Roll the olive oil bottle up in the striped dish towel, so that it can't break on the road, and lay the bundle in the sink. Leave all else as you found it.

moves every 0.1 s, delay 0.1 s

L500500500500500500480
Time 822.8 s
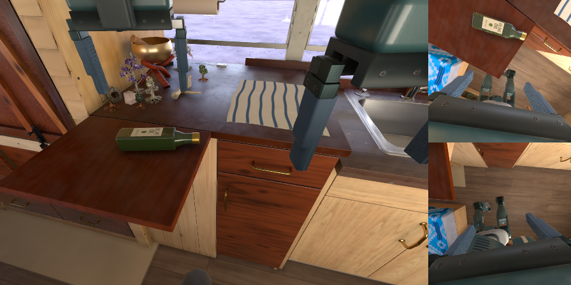C539 R534533286500600499600500507110e606492272 L473531322500600500600500507110e411489280

L498504504500494500500
L496510510500484500500
L493516517500474500500
L491520522500466500500e503502504
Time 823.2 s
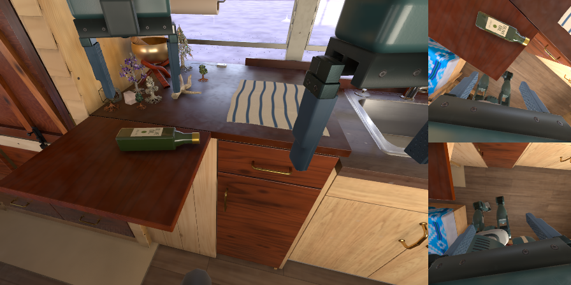C539 R534533286500600499600500507110e606492272 L472534325500600500597500524090e411490281

L490522524500463500500e504502504
L489522524500461500500e505503505
L489523525500461500500e506504507
L490523525500462500500
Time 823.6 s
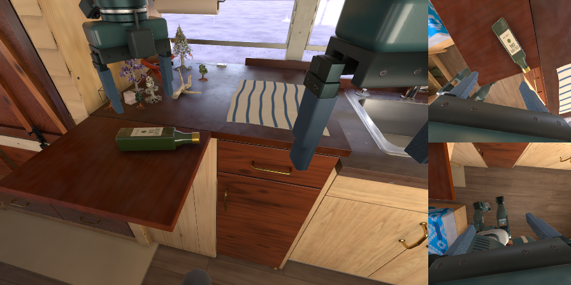C539 R534533286500600499600500507110e606492272 L467543336500600500569500573090e413491283

L490523525500461501500
L489523524501461501500
L491520520501467500500
L493514516501476500500e507503506
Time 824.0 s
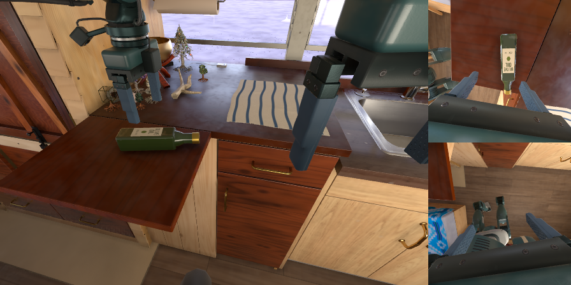C539 R534533286500600499600500507110e606492272 L463554347500600500517500599090e416494287

L496508510500485500500
hold
hold
hold
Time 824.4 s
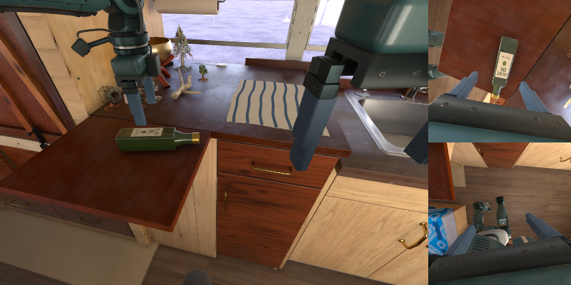C539 R534533286500600499600500507110e606492272 L461557350500600500498500600090e418495289

L500500500
L500504501500500500490
L500517503e495512507
L499530505500500500486e494518510
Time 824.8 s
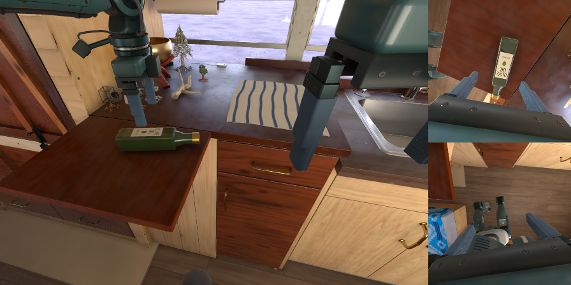C539 R534533286500600499600500507110e606492272 L461558351500600500498500600086e418496289

L499539505e496519510
L500540503
L500534501
L500524500
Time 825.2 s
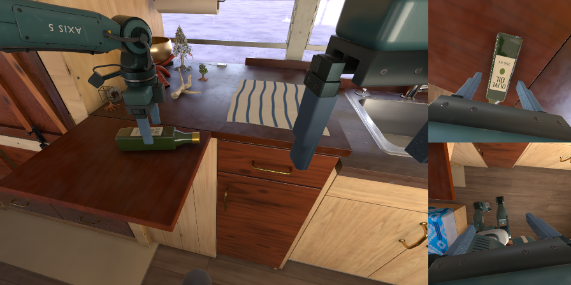C539 R534533286500600499600500507110e606492272 L461574352500600500499500600076e416503294

L500513500
hold
hold
L500499499500500500460
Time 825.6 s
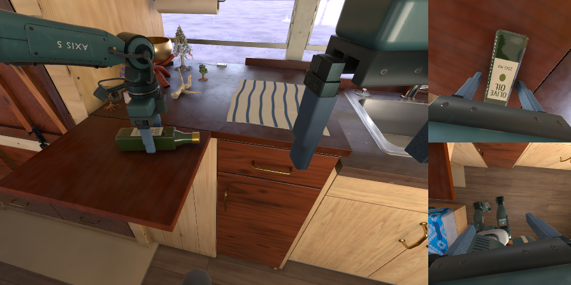C539 R534533286500600499600500507110e606492272 L461579352500600500498500600076e416506295

L500499499500500500460
L500500500500500500460
L500500500500500500460
L500500500500500500460
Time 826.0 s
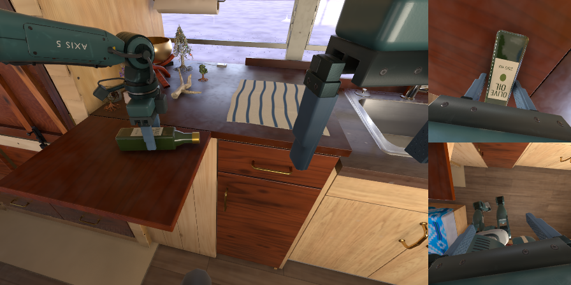C539 R534533286500600499600500507110e606492272 L461579352500600500498500600052e416506295

L500500500500500500460
L500500500500500500490
L500500500500500500490
L500500500500500500490
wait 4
L500488500
L501476500
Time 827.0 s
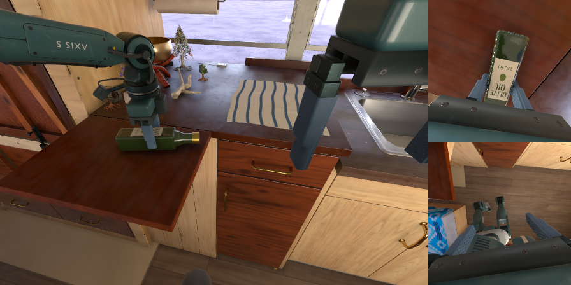C539 R534533286500600499600500507110e606492272 L461579352500600500498500600047e416506295

L506463501
L513459500
L525463501500498500500e522485499
L534474501500495500500
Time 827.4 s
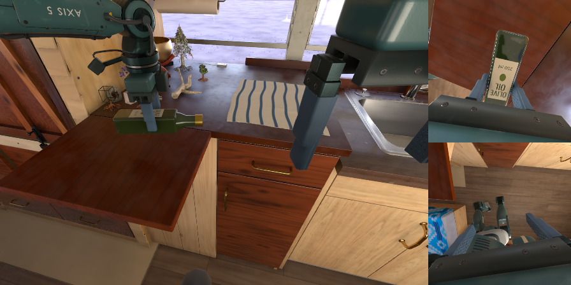C539 R534533286500600499600500507110e606492272 L465564352500600500498500600047e418502293

L533484501501496501500
L526493500500497501500
L514497500
hold
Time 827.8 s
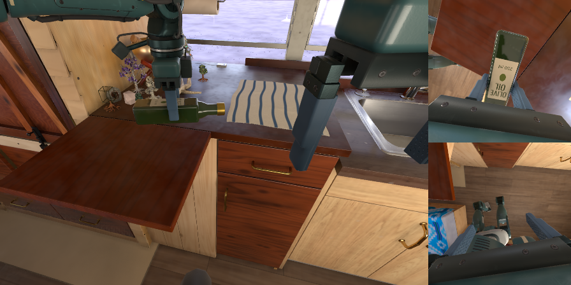C539 R534533286500600499600500507110e606492272 L478559352499600500492500600047e429499295

hold
hold
B501500499
B509497493
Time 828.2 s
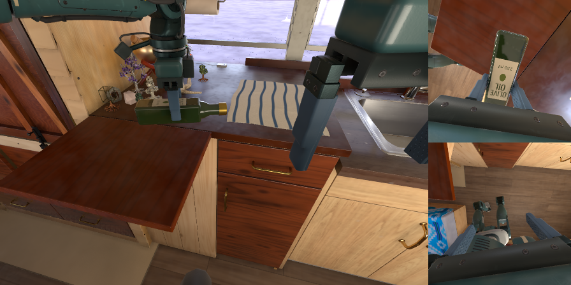C539 R534533286500600499600500507110e606492272 L478559352500600500492500600047e430499295

B523493482
L501499502500500500500 B534489474
B536489473
B526492480
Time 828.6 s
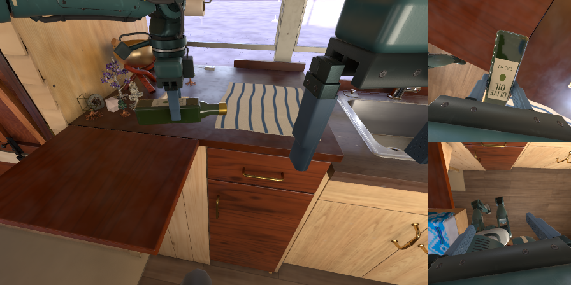C539 R534533286500600499600500507110e605492270 L478559352500600500492500600047e428499292

B511497491
hold
B499500500
L500499500 B501499498
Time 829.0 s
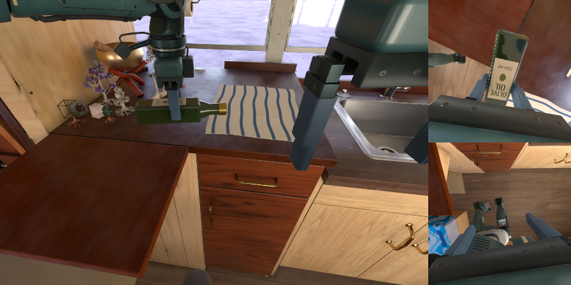C539 R534533286500600499600500507110e606492272 L478558352500600500492500600047e430499295

B503499497
B505499497
B506498496
B507498495
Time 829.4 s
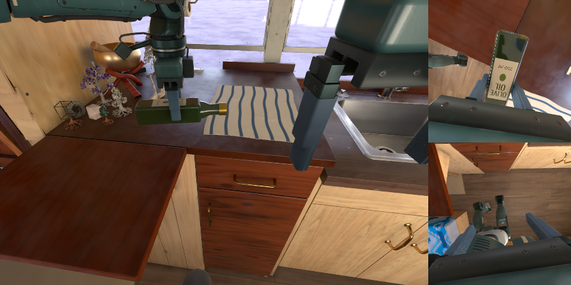C539 R534533286500600499600500507110e606492272 L478559352500600500492500600047e430499295

B507498494
B508498494
B508497494
B508497493
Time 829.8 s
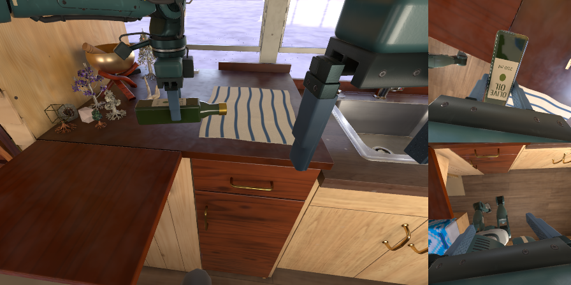C539 R534533286500600499600500507110e606492271 L478559352500600500492500600047e429499294

B509497493
B510498493
B510497492
B510497492
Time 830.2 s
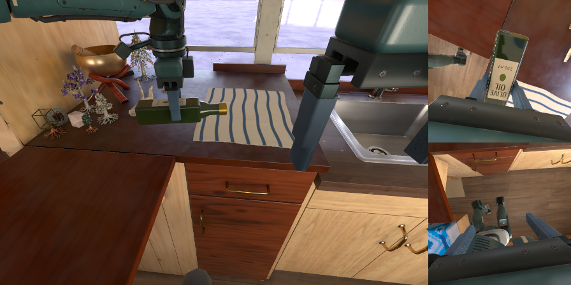C539 R534533286500600499600500507110e606492271 L478559352500600500492500600047e429499294

B510497492
B510497492
B510497492
B510497492
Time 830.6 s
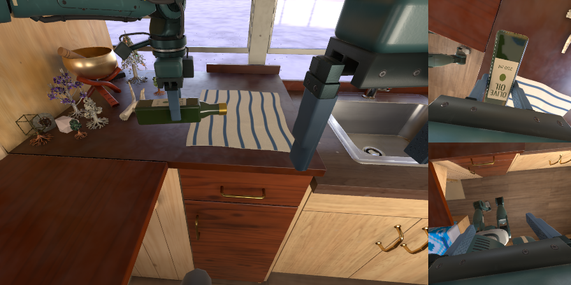C539 R534533286500600499600500507110e606492271 L478559352500600500492500600047e429499294

B510497493
B509497493
B508498493
B508498494
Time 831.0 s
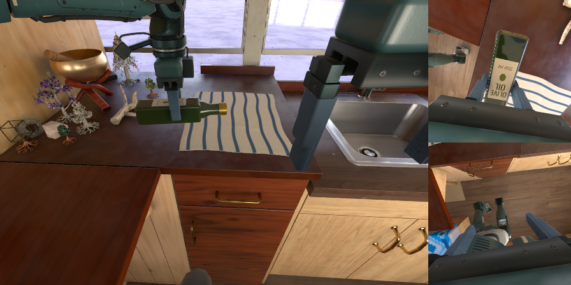C539 R534533286500600499600500507110e606492271 L478559352500600500492500600047e429499294

B508498494
B507498495
B506498495
B505498496
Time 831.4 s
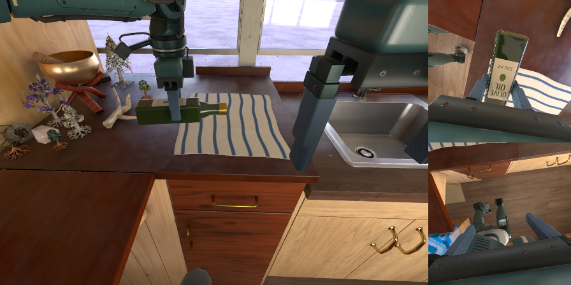C539 R534533286500600499600500507110e606492271 L478559352500600500492500600047e429499294

B504499497
B503499498
B502499498
hold
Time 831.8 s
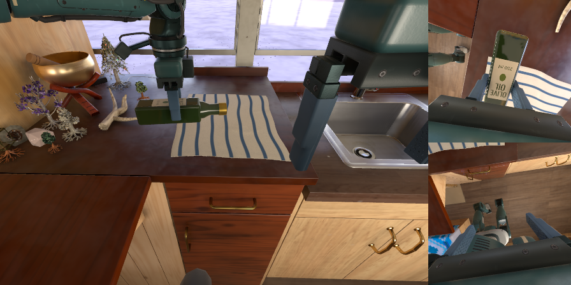C539 R534533286500600499600500507110e606492272 L478559352500600500492500600047e430499295

hold
hold
B501500500
B501500499
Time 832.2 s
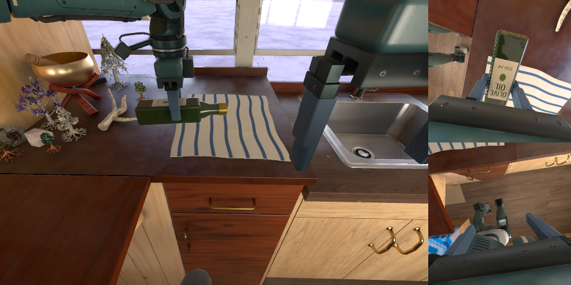C539 R534533286500600499600500507110e606492272 L478559352500600500492500600047e430499295

B502500499
B502500499
B502499498
B502499498
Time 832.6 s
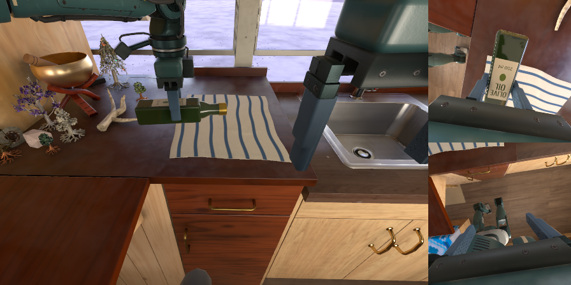C539 R534533286500600499600500507110e606492272 L478559352500600500492500600047e430499295

B503499498
B503499498
B503499497
B503499497
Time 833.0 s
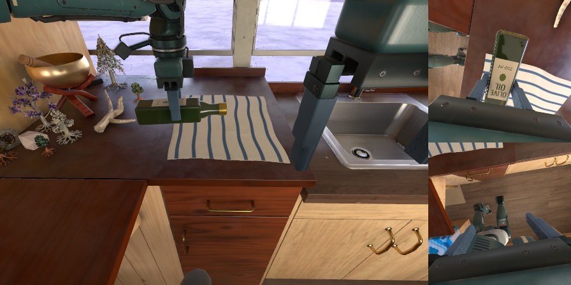C539 R534533286500600499600500507110e606492271 L478559352500600500492500600047e430499295

B504499497
B504499497
B504499497
B504499497
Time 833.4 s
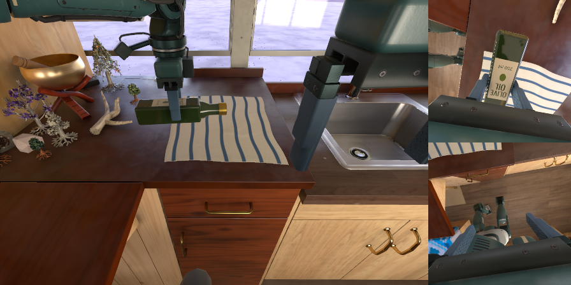C539 R534533286500600499600500507110e606492271 L478559352500600500492500600047e430499294

B505499496
B505498496
B498500501
B492501506
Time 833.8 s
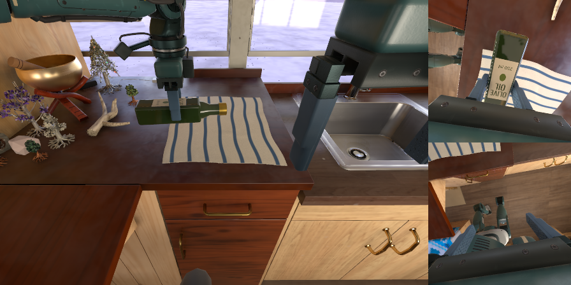C539 R534533286500600499600500507110e606492272 L478559352500600500492500600047e430499295

B489502509
hold
hold
hold
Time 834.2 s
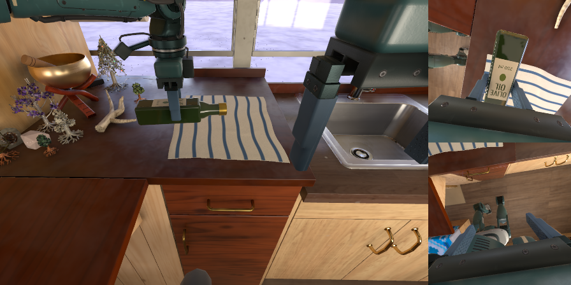C538 R534533286500600500600500507110e607492272 L478558353500600500492500600047e430499296

hold
hold
hold
hold
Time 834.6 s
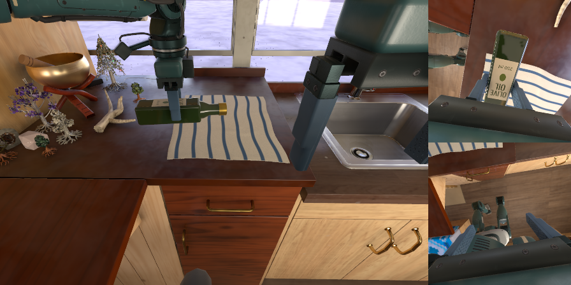C539 R534533286500600499600500507110e606492272 L478559352500600500492500600047e430499295

hold
hold
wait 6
B499500501
B497501503
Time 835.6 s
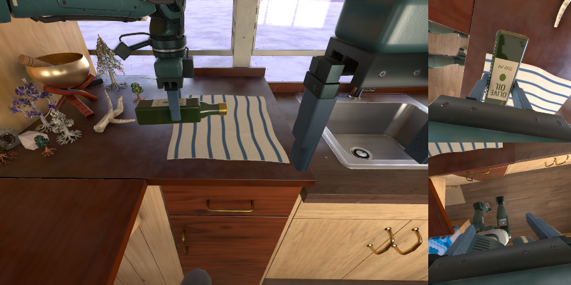C539 R534533286500600499600500507110e606492272 L478559352500600500492500600047e430499295

B495502504
B495501503
B501500499
B505496490
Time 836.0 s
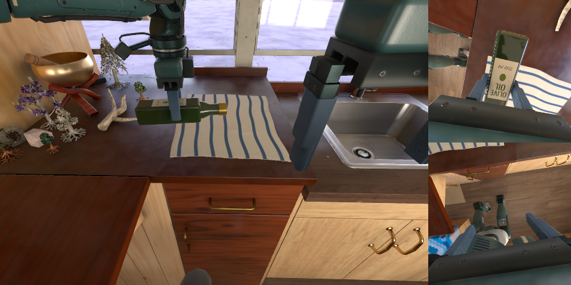C539 R534533286500600499600500507110e607492272 L478559352500600500492500600047e430499295

B506490475
B507484460
B509481454
B508484460
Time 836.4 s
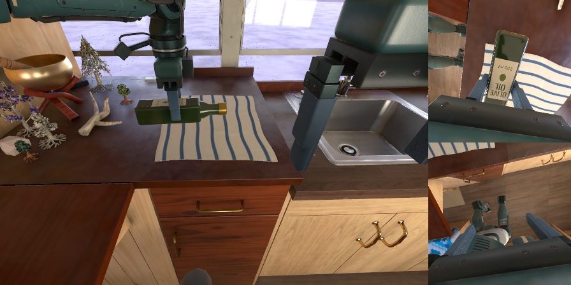C539 R534533286500600499600500507110e607492272 L478559352500600500492500600047e430499295

B505491477
B506498494
B516501501
B531501502
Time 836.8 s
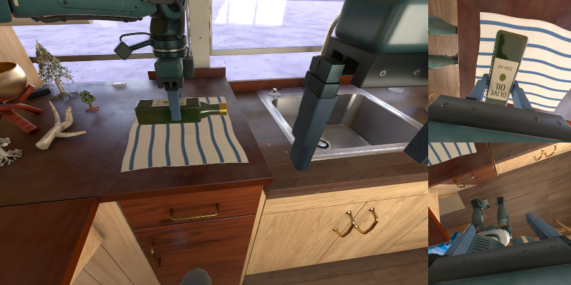C539 R534533286499600500600501507110e606492272 L478559352499600500492500600047e429499295

B542500501
B544500500
B536500500
B520500500
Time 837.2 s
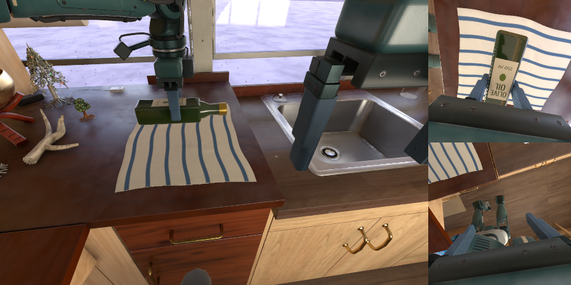C539 R534533286500600499600500507110e606492271 L478559352500600500492500600047e430499294

hold
hold
hold
hold
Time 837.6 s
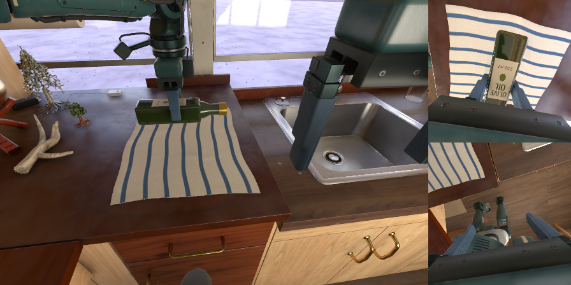C539 R534533286500600499600500507110e606492272 L478559352500600500492500600047e430499295

hold
hold
hold
L495508504
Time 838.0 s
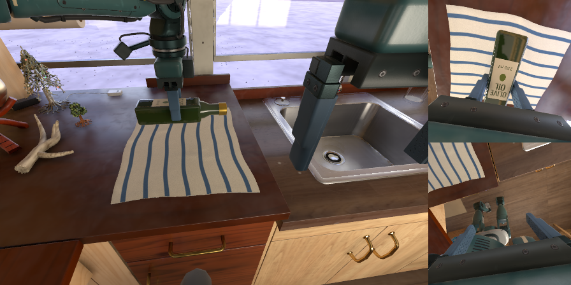C539 R534533286500600499600500507110e606492272 L478559352500600500492500600047e430499295

R500500502500500500460 L491519509
R499503510501500500460 L488526512500499500500
R499505519503500500460 L487528512
R498508531504500500460 L490525510
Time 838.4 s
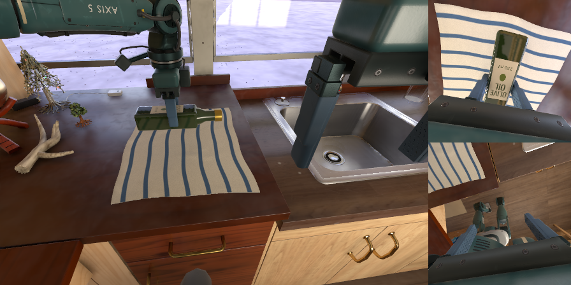C539 R534533288500600500600500507100e606492272 L475566356500600500492500600047e428503297

R497510541505499500460e495504513 L494521506
R497512546506499501460e494504513 L497517503
R497512547507500501461e494505514 L499515500
R497512548507500501500e492505515 L500508500
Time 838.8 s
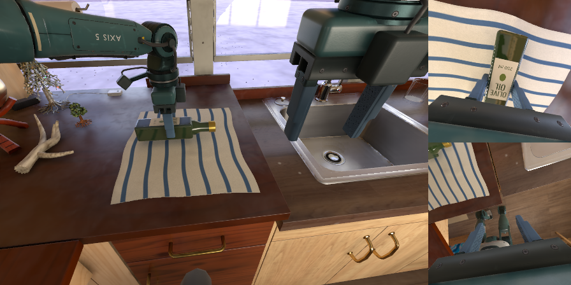C539 R533538304499600507600500508064e604494278 L472577359500600500491500600047e427509300

R497512548507499501500e491506515 L500503500500500500525
R496512548507499501500e490506515
R496511545507500500500
R498506529505500500500
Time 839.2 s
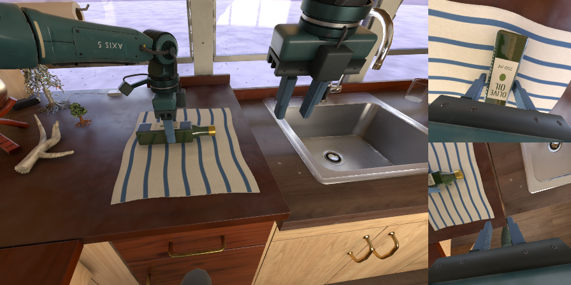C539 R532543325498599516600501508034e600497285 L472579359500600500492500600061e427510300

hold
hold
hold
hold
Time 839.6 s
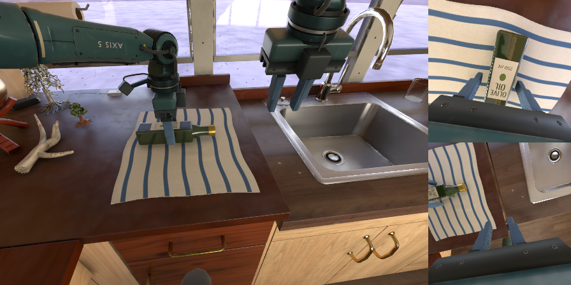C539 R531545333498598520600500508034e598498287 L472579359500600500491500600072e427510300

hold
R499505521503500500500 L500485500
R497510541505500501500 L499471501500500500462
R495513549506500501500e486506516 L496466505501504501500
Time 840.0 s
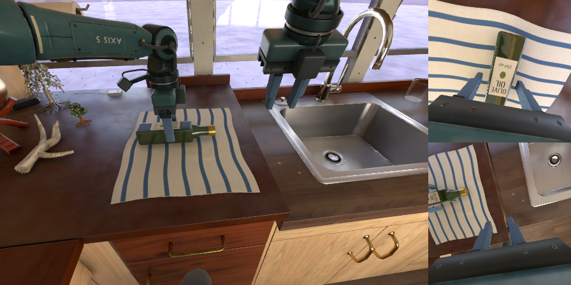C539 R531546339498597523600500508034e598498289 L472574359500600500491500600072e427509300

R494513549507499500500 L492470509502511503500
R491513548507499500500 L486481515505520506500
R489513547507500501500 L481495521507527508500e502499500
R486513544507500501500 L479502524507530509500e500501501
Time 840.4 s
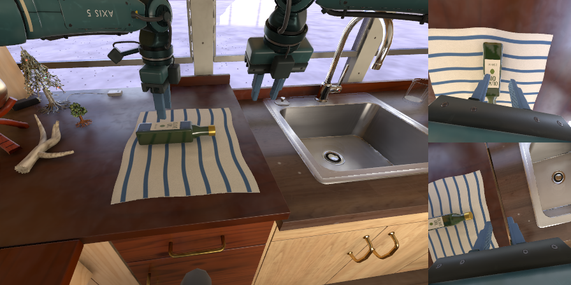C539 R528552360497595532600500509034e590502297 L467564364494600506514494599037e428505298

R483513540506499501500 L479503524507530509500
R480513538506500501500 L479503525507531509500
R478513536506500500500 L479503525507531509500
R475513534505500500500 L479503525508531509500
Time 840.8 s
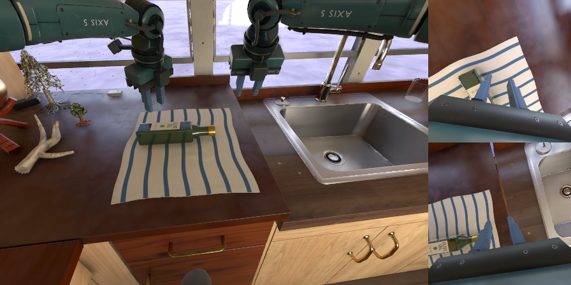C539 R521558377496592540600500509034e580507304 L458566375487597522558490581034e427507299

R473514532505500501500 L480503525508531509500
R473514532505500501500 L481503525507530509500
R473514531505500501500 L482503525507531509500
R476516528505500501500 L483506523507531509500
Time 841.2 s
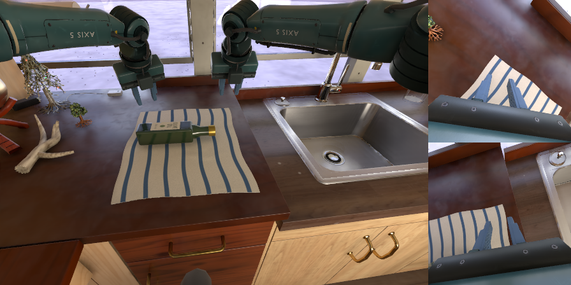C539 R510564392496589545600500508034e565513311 L449567386489592538589492545034e421510299

R480518525505499500500 L485509521507529508500
R487521520 L489515518505519505500
R492522514 L492519516503509503500
R496521510 L496522512
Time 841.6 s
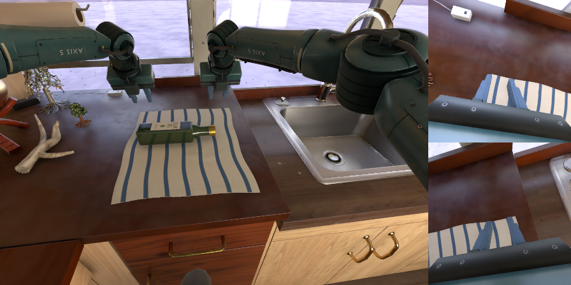C539 R503573401496587550600500509034e551522314 L443572395495587549599499511034e415516299

R498518507 L498521509
R499511504 L499513505500500500500
hold
hold
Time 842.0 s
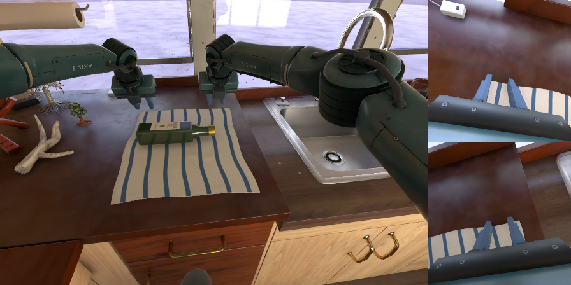C539 R502579404496587550600500509034e547528315 L442579399495587550600500509034e417522302

hold
R502501499 L501501499
R508506496 L506504497
R513511493 L510508495
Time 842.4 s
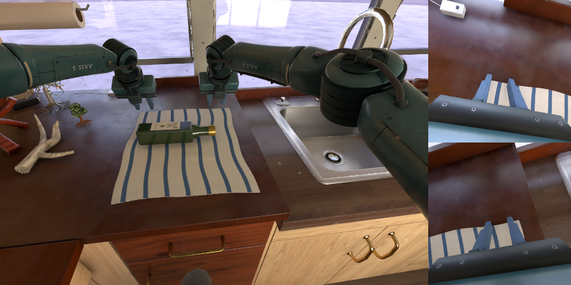C539 R503580403496586550600500509034e548527315 L443579398495587550600500509034e417522302

R510513495 L508509497
R504513498 L503510499
R500510500 L500508500
hold
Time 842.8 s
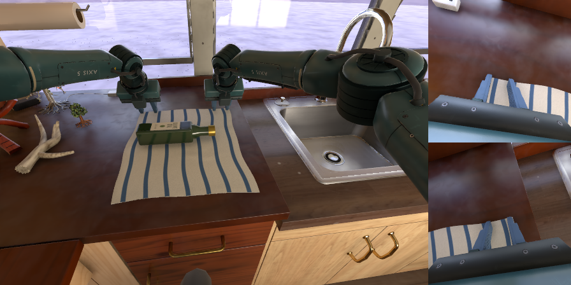C538 R506583402496586551600500509034e554527316 L446582398496586551600500509034e418523303

hold
R498509500498500500492 L501508500498501500492
R497508499497501500500 L503507500
R495508499496500500490 L504507500498500501490
R495507500497500500493 L504506500498500501493
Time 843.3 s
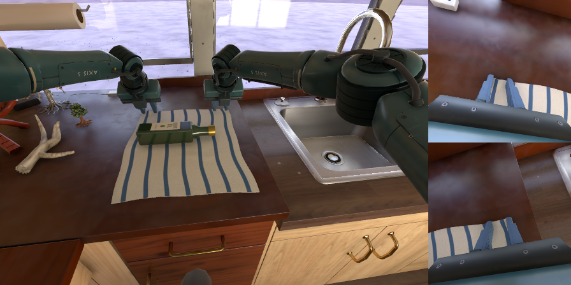C538 R506583402496586551600500509026e553527316 L446582398496586551600499509027e417523303

R494506500498500500490 L504506500498500501490
R494506500 L504506501
R495506500499500500493 L503506501499500500495
R495506500 L504506501
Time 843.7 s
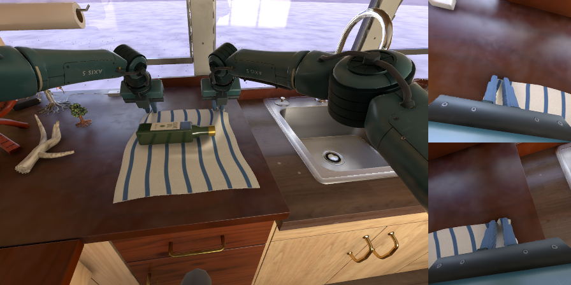C538 R504583402496587549600500508014e551528316 L448582398495587550600501509013e419523303

R496505500 L503506501
hold
R497506500 L502506500
hold
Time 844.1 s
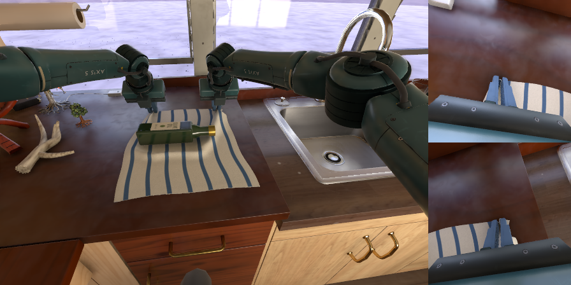C538 R503583402496587549600500508007e550528316 L449582398495587550600500509007e420523303

R498505500
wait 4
L501505501
hold
hold
hold
R500492493 L501491493
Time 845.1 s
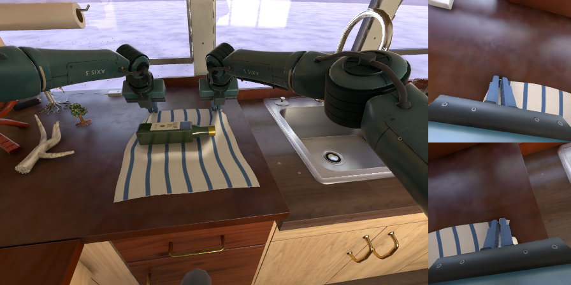C538 R502583402496587549600500508007e550528316 L449582398495587550600500509007e420523303

R502477484 L501476484
R505463476501500500495 L499462476500500500495
R506459469 L501459468
R506464463 L502463462500500499500
